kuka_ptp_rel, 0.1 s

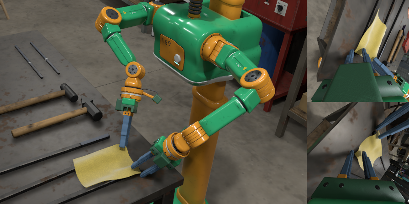R joints 98 -3 -118 97 -129 43 -10, 390 132 25, 43 45 -78, 55 56 62, 26. L joints -59 110 29 91 145 -37 16, 409 251 25, 34 -52 -79, 45 -65 62, 26. Torso joints 772. Camera 881 899 807, -50 -65 -56, -82 57 7

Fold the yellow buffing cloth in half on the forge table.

; hold
